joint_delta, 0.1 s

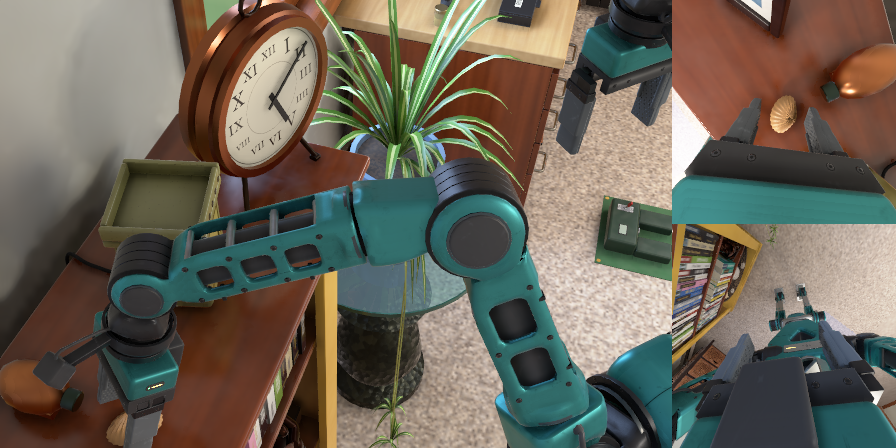R joints 153 -1 -94 58 -30 115 -109, 280 44 229, 0 0 -100, 0 -100 0, 94. L joints 154 9 115 87 11 59 31, 293 620 34, -3 31 -95, 99 10 0, 62. Torso joints 244. Camera -164 598 788, 60 -30 -75, -45 -89 0

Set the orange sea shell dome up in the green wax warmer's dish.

L499500500501501499501500
